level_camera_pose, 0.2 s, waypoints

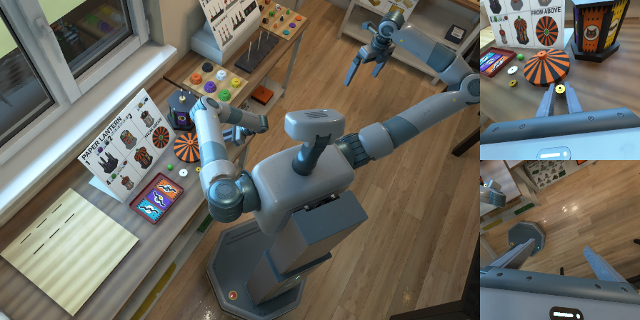R 583 1015 984, 0 100 0, 91 0 42, 128. L 8 1460 935, -80 60 -1, 4 7 100, 23. Base. Camera 1490, 8 87 49, 100 -9 0
R646754496500600500591500542128 L502865484420560499504507600023 B500500500

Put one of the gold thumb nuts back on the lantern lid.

L503863485432573490519530593000
